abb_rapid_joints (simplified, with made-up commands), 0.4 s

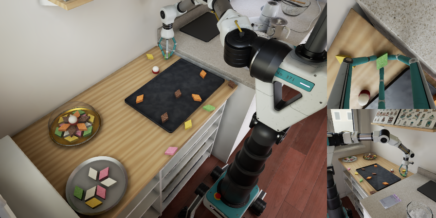R joints 76 133 -140 56 -38 52 -25, -240 -804 17, 0 0 -100, -23 97 0, 37, tips 0 -23 199, 22 14 199, -22 14 199. Torso joints 440. Base. Camera 699 83 915, -48 -47 -74, -70 71 0
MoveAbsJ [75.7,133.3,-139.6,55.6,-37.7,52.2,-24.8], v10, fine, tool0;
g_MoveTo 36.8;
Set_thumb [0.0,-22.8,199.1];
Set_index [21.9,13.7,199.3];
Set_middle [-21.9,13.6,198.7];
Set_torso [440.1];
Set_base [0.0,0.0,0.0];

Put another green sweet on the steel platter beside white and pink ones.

MoveAbsJ [66.8,136.2,-131.9,64.5,-38.7,51.7,-23.8], v100, fine, tool0;
g_MoveTo 22.1;
Set_thumb [0.0,-15.3,197.1];
Set_index [14.1,7.2,196.7];
Set_middle [-14.1,8.1,196.4];
